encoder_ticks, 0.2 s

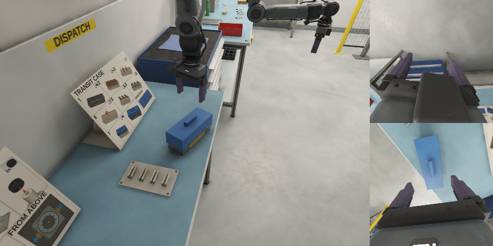R joints -34 113 -51 131 -3 -22 23, 103 -462 238, 0 0 -100, -99 14 0, 94. L joints 7 3 13 93 9 -101 -21, 461 363 211, 0 0 -100, 0 -100 0, 94. Torso joints 731. Base. Camera 461 -1116 708, -39 66 -64, 86 50 -1
1665,3332,1464,3536,2015,1798,2310,94,2130,2086,2191,3107,2147,899,1805,94,731,0,0,2048

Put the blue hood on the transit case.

done
